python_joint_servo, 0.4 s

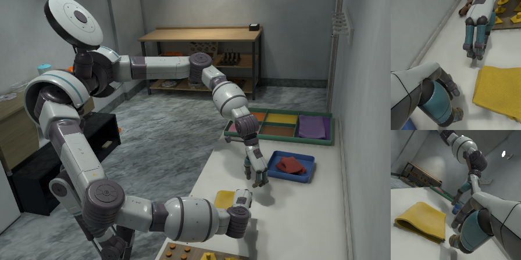R joints 73 45 -80 70 -27 53 79, 738 -162 70, 8 54 -84, 11 83 55, 16, tips 21 40 153, 30 76 154, 6 76 155. L joints 101 26 -109 82 83 -47 15, 761 10 94, -17 17 -97, -68 69 24, 29, tips 21 -34 153, 30 -83 154, 6 -83 155. Torso joints 530. Base. Camera 842 -1306 1024, -21 87 -45, 98 20 -7
right.servo_j([1.274, 0.792, -1.397, 1.219, -0.472, 0.925, 1.380])
right.gripper.move(0.016)
right.move_thumb(0.021, 0.040, 0.153)
right.move_index(0.030, 0.076, 0.154)
right.move_middle(0.006, 0.076, 0.155)
left.servo_j([1.759, 0.453, -1.897, 1.425, 1.444, -0.812, 0.258])
left.gripper.move(0.029)
left.move_thumb(0.021, -0.034, 0.153)
left.move_index(0.030, -0.083, 0.154)
left.move_middle(0.006, -0.083, 0.155)
torso.move(0.530)
base.move(0.000, 0.000, 0.000)

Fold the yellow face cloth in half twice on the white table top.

right.servo_j([1.207, 0.765, -1.335, 1.158, -0.392, 1.053, 1.272])
right.gripper.move(0.024)
right.move_thumb(0.021, 0.034, 0.153)
right.move_index(0.030, 0.081, 0.154)
right.move_middle(0.006, 0.082, 0.155)
left.move_index(0.030, -0.082, 0.154)
